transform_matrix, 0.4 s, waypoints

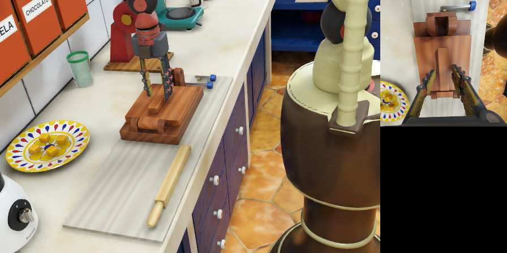R 510 235 117, 0 0 -100, -98 -21 0, 46. Camera -206 1177 800, 45 -68 -58, -87 -48 -11
matrix: 0.210 -0.978 -0.001 0.510 -0.978 -0.210 0.004 0.235 -0.004 0.000 -1.000 0.117; gripper: 0.046

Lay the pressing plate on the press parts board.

matrix: 0.210 -0.978 -0.002 0.510 -0.978 -0.210 0.003 0.235 -0.004 0.001 -1.000 0.093; gripper: 0.040
